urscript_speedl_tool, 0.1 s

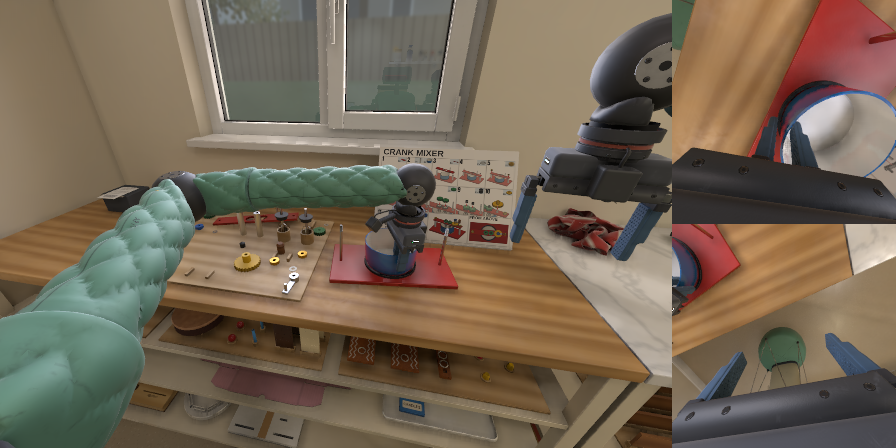R 320 197 313, 0 100 0, 93 0 -37, 110. L 154 396 532, -1 100 8, -15 -8 99, 19. Base. Camera 458, 0 48 88, 100 0 0

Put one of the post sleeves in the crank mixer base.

speedl(in_tool([0.000, 0.000, 0.000, 0.00, 0.00, 0.00]), a=5) # right
rq_move(0) # right
speedl(in_tool([0.002, 0.015, -0.093, 0.00, 0.00, 0.00]), a=5) # left
rq_move(181) # left
set_base([0.000, 0.000, 0.00])
